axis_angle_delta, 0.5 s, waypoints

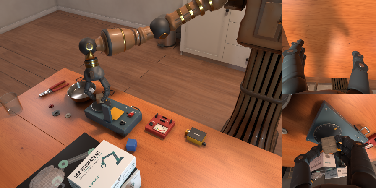R 625 -595 100, 25 30 -92, -65 76 7, 31, tips 0 -23 144, 23 24 146, 0 25 146, -23 17 145. L 699 237 83, 0 0 -100, 0 -100 0, 126, tips 0 76 145, 23 -74 147, 0 -74 147, -23 -74 147. Camera 1162 67 783, -61 -47 -64, -57 82 -6

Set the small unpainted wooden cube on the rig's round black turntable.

right position: 0.2 0.0 -1.9; rotation: -0.62 0.02 -0.79 0.5; gripper: 1.6; thumb: 0.0 1.2 -0.4; index: 0.0 -0.8 -0.2; middle: 0.0 -1.0 -0.3; ring: 0.0 -0.1 0.0
left position: 0.0 0.0 0.0
